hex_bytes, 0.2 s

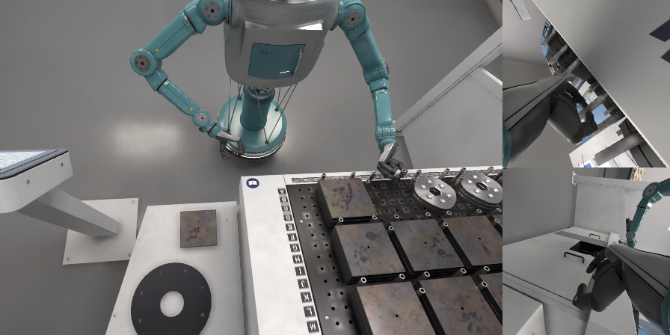R 41 1103 477, 23 57 -79, 96 0 28, 15, tips 17 26 106, 17 68 107, 6 44 74. L 615 856 322, 41 -33 -85, 91 15 38, 2, tips 19 -34 106, 19 -57 107, 6 -45 63. Base. Camera 1217, 9 92 37, 99 -10 0

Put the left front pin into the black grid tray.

800800800800800800D758008008008008008008008008008158067FB8078807F5FE9800800800800800800800800800800800800
